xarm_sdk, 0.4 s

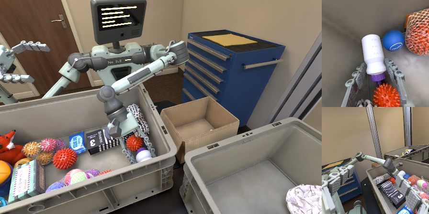R 415 -262 321, 35 93 -7, 84 -34 -43, 116. L 676 -18 46, 49 29 -82, 7 -95 -29, 54. Camera 963 -54 490, -74 26 -62, 34 94 -1
right.set_servo_cartesian([415.0, -261.5, 321.0, -99.3, -64.3, -12.1])
right.set_gripper_position(850)
left.set_servo_cartesian([676.1, -17.5, 46.4, -160.5, -29.2, -5.5])
left.set_gripper_position(396)

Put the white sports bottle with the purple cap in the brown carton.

right.set_servo_cartesian([415.7, -261.5, 320.6, -99.3, -64.3, -12.1])
left.set_servo_cartesian([674.8, -16.9, 63.4, -160.5, -29.2, -5.4])
left.set_gripper_position(323)
